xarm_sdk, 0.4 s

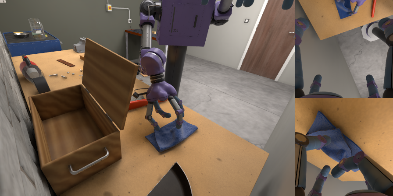R 720 -191 46, 38 25 -89, -55 84 0, 130, tips 0 -54 179, -23 0 138, 0 95 179, -68 0 179. L 685 -7 500, 0 0 -100, -44 -90 0, 195, tips 0 110 179, 110 0 179, 0 -110 179, -110 0 179. Camera 1196 -324 478, -84 7 -54, 5 100 5
right.set_servo_cartesian([720.1, -191.2, 46.3, 179.8, 27.0, -146.8])
right.set_gripper_position(564)
right.move_thumb(0.0, -54.5, 178.9)
right.move_index(-22.5, 0.1, 137.5)
right.move_middle(-0.4, 94.8, 178.8)
right.move_ring(-67.8, 0.0, 179.0)
left.set_servo_cartesian([684.7, -6.8, 500.3, -180.0, 0.1, -26.0])
left.set_gripper_position(850)
left.move_thumb(0.0, 109.8, 178.8)
left.move_index(109.9, 0.0, 178.8)
left.move_middle(0.0, -109.9, 178.8)
left.move_ring(-109.9, 0.0, 178.8)

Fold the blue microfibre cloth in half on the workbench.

right.set_servo_cartesian([734.4, -198.2, 70.2, 179.3, 24.8, -158.6])
right.move_thumb(0.0, -54.9, 179.0)
right.move_index(-22.8, 0.1, 137.3)
right.move_middle(-0.2, 95.0, 179.2)
right.move_ring(-67.5, 0.0, 178.9)
left.set_servo_cartesian([685.0, -6.9, 500.3, -180.0, 0.1, -26.0])
